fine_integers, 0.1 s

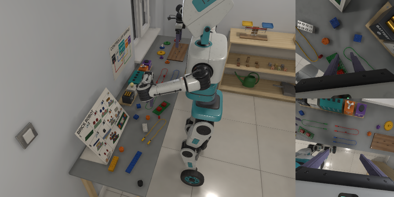R 270 -410 1096, 0 0 -100, 0 -100 0, 128. L 399 40 792, -1 0 -100, 76 -65 -1, 46. Base. Camera 66 1166 1897, 22 -71 -67, -96 -27 -3
26981,-40987,109575,-31402,-5,-12,12800,39945,4014,79247,-28527,-13038,75,4559,0,0,0

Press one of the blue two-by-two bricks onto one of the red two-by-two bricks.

26988,-40998,109550,-31396,-4,-6,12800,44005,3966,79647,-29411,-10887,69,5159,5,-7,-1
